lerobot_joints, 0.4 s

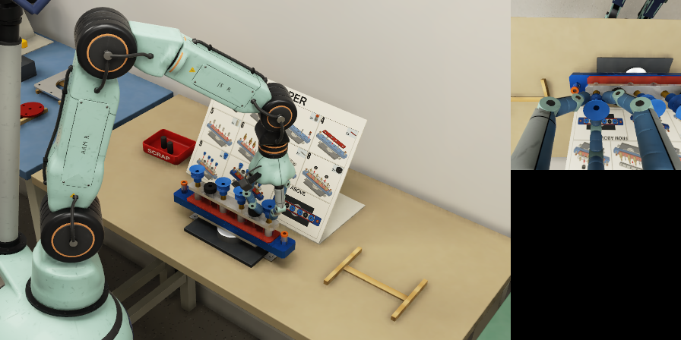R joints 22 0 114 5 57 -101, 346 -135 985, -1 1 -100, 24 97 1, 22, tips 0 -18 146, 17 10 146, -17 10 145. Torso joints 191. Base. Camera -428 -1112 1966, 49 65 -58, 81 -59 2
{"j1.pos": 21.9, "j2.pos": 0.1, "j3.pos": 114.2, "j4.pos": 5.2, "j5.pos": 56.7, "j6.pos": -100.6, "grip.pos": 16, "thumb_x.pos": 0.0, "thumb_y.pos": -18.4, "thumb_z.pos": 145.8, "index_x.pos": 16.8, "index_y.pos": 9.9, "index_z.pos": 145.8, "middle_x.pos": -17.0, "middle_y.pos": 10.2, "middle_z.pos": 145.2, "t1.pos": 191.4, "forward.pos": 0.0, "left.pos": 0.0, "turn_left.pos": 0.0}

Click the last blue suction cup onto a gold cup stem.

{"j1.pos": 21.7, "j2.pos": 0.8, "j3.pos": 114.8, "j4.pos": 5.3, "j5.pos": 55.3, "j6.pos": -100.6, "grip.pos": 5, "thumb_x.pos": 0.0, "thumb_y.pos": -3.9, "thumb_z.pos": 138.3, "index_x.pos": -1.6, "index_y.pos": -1.6, "index_z.pos": 134.3, "middle_x.pos": 1.6, "middle_y.pos": 1.1, "middle_z.pos": 135.6, "t1.pos": 191.3, "forward.pos": 0.1, "left.pos": 0.0, "turn_left.pos": 0.0}
